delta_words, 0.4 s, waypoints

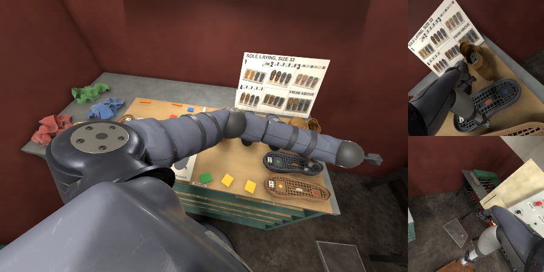R 561 278 -106, 0 100 0, 94 0 34, 96, tips 15 -12 123, 21 106 124, 4 106 125, -13 107 122, -28 104 102. L 407 545 299, 0 100 0, -20 0 -98, 95, tips 15 8 124, 22 -101 126, 4 -101 125, -12 -102 121, -28 -102 104. Base. Head 45 53. Camera 642, 0 80 60, 100 0 0

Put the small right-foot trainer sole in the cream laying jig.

R right 0t500500500 L left 1 down 50 near 1 tipaway 0 close 1t500500500i500500500m500499500l500500500 B500500500
